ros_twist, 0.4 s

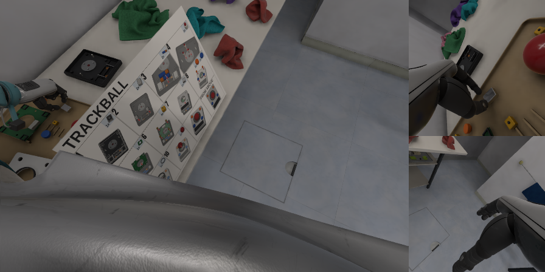R 392 -410 189, 0 0 -100, 100 0 0, 96, tips 15 -12 123, 21 106 124, 4 106 125. L 333 560 36, 8 19 -98, -97 25 -3, 5, tips 16 -33 123, 16 -63 124, 6 -44 73. Base. Head 15 66. Camera 118 16 562, 39 11 -91, 26 -97 0

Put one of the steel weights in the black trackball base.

right_twist: {linear: {x: 0.000, y: 0.000, z: 0.000}, angular: {x: 0.00, y: 0.00, z: 0.00}}
right_gripper: {position: 0.096}
right_thumb: {thumb_x: 0.000, thumb_y: 0.000, thumb_z: 0.000}
right_index: {index_x: 0.000, index_y: 0.000, index_z: 0.000}
right_middle: {middle_x: 0.000, middle_y: 0.000, middle_z: 0.000}
left_twist: {linear: {x: -0.001, y: 0.000, z: -0.023}, angular: {x: 0.00, y: 0.00, z: 0.00}}
left_gripper: {position: 0.015}
left_thumb: {thumb_x: -0.004, thumb_y: 0.028, thumb_z: 0.006}
left_index: {index_x: -0.004, index_y: -0.024, index_z: 0.006}
left_middle: {middle_x: 0.000, middle_y: -0.001, middle_z: 0.008}
cmd_vel: {linear: {x: 0.000, y: 0.000}, angular: {z: 0.000}}
head: {pan: 0.00, tilt: 0.00}
